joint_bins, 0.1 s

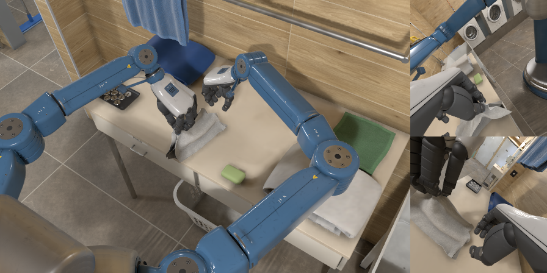R joints 86 66 -84 85 104 -58 -28, 800 -455 964, 1 0 -100, 73 69 1, 34, tips 21 39 176, 30 94 178, 6 94 178, -18 94 173, -39 98 155. L joints 96 -9 -92 51 -48 82 102, 672 -289 1016, 0 0 -100, 72 70 0, 0, tips 20 -55 177, 31 -73 179, 5 -72 178, -18 -70 173, -39 -73 155. Torso joints 311. Camera -199 -312 2051, 62 -5 -79, -16 -98 -7

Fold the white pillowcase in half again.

128 129 128 128 128 128 128 64 128 128 128 128 128 128 128 128 128 128 128 128 128 128 128 128 128 128 128 128 128 128 0 128 128 128 128 128 128 128 128 128 128 128 128 128 128 128 128
